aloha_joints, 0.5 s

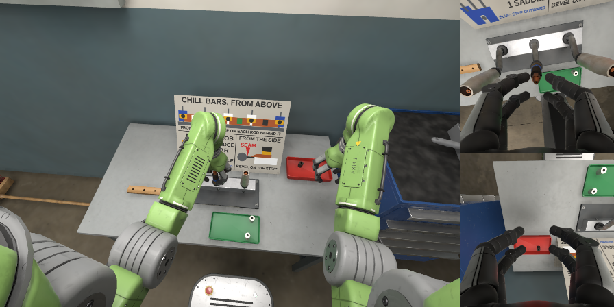R joints 13 -24 91 43 124 143 21, 473 -288 1024, 0 0 -100, -1 100 0, 40, tips 18 -28 147, 18 28 147, -18 28 146, -18 -28 146. L joints -15 -28 91 41 132 131 -133, 460 94 983, 0 0 -100, -19 -98 0, 23, tips 19 20 147, 18 -20 146, -18 -20 146, -18 19 147. Torso joints 803. Base. Head 5 55. Camera 105 5 1639, 57 5 -82, 9 -100 0
[-0.268, -0.488, 1.591, 0.711, 2.309, 2.285, -2.327, 0.19, 0.019, 0.020, 0.147, 0.018, -0.020, 0.146, -0.018, -0.020, 0.146, -0.018, 0.019, 0.147, 0.226, -0.411, 1.585, 0.755, 2.167, 2.489, 0.359, 0.32, 0.018, -0.028, 0.147, 0.018, 0.028, 0.147, -0.018, 0.028, 0.146, -0.018, -0.028, 0.146, 0.803, 0.000, 0.000, 0.000, 0.086, 0.959]

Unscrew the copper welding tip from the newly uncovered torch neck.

[-0.261, -0.478, 1.567, 0.751, 2.278, 2.331, -2.364, 0.12, 0.019, 0.016, 0.147, 0.018, -0.016, 0.146, -0.018, -0.016, 0.146, -0.018, 0.016, 0.147, 0.226, -0.419, 1.621, 0.721, 2.177, 2.476, 0.369, 0.32, 0.018, -0.028, 0.147, 0.018, 0.028, 0.147, -0.018, 0.028, 0.146, -0.018, -0.028, 0.146, 0.799, 0.000, 0.000, 0.000, 0.087, 0.959]
